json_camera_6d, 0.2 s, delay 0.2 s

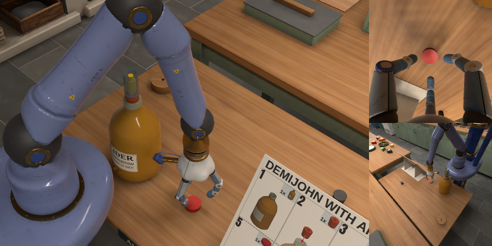R 26 174 1262, -1 70 72, 61 -57 56, 62, tips 0 -39 146, 34 19 147, -33 20 147. Base. Camera 1080, 2 -70 -71
{"arm": {"position": [0.026, 0.174, 1.262], "rotation": [-0.796, -0.438, 0.417, 0.605, -0.566, 0.560], "gripper": 0.062, "thumb": [0.000, -0.039, 0.146], "index": [0.034, 0.019, 0.147], "middle": [-0.033, 0.020, 0.147]}, "base": [0.000, 0.000, 0.000]}

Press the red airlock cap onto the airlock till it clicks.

{"arm": {"position": [0.026, 0.204, 1.289], "rotation": [-0.796, -0.438, 0.418, 0.606, -0.567, 0.558], "gripper": 0.062, "thumb": [0.000, -0.038, 0.146], "index": [0.033, 0.020, 0.146], "middle": [-0.034, 0.020, 0.147]}, "base": [0.000, 0.000, 0.000]}
